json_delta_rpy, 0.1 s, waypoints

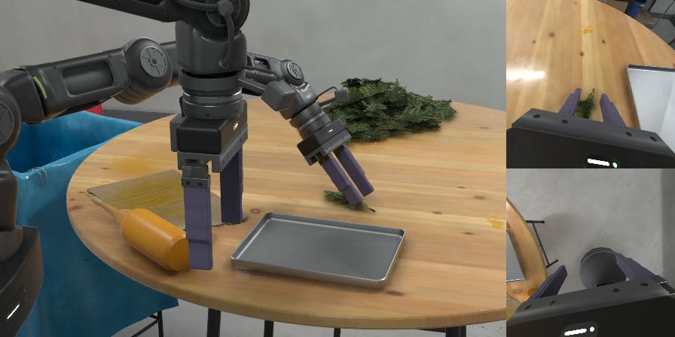R 460 48 993, 0 0 -100, 0 -100 0, 110. L 541 705 780, 62 -18 -77, -28 -96 0, 44. Camera 719 -776 1402, -24 90 -36, 97 25 -2

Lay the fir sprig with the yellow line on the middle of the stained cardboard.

{"right": {"position": {"x": -0.6, "y": -0.4, "z": 0.4}, "rotation": {"roll": 0.1, "pitch": 0.0, "yaw": 0.0}}, "left": {"position": {"x": 12.3, "y": -2.0, "z": -14.0}, "rotation": {"roll": 0.2, "pitch": 0.2, "yaw": 0.3}}}
